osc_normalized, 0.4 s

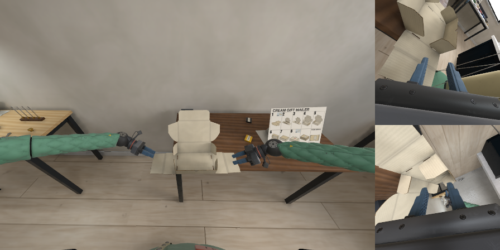R 553 -274 147, 6 80 -60, -96 21 17, 40. L 613 220 115, -19 -87 -46, -87 -8 49, 40. Base. Head 0 41. Camera 146 0 777, 75 0 -67, 0 -100 0

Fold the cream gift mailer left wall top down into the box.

[-0.122, -0.144, -0.140, 0.233, 0.310, -0.197, 0.27, 0.003, 0.191, -0.161, -0.139, 0.398, 0.182, 0.27, 0.000, 0.000, 0.000, 0.000, 0.000]
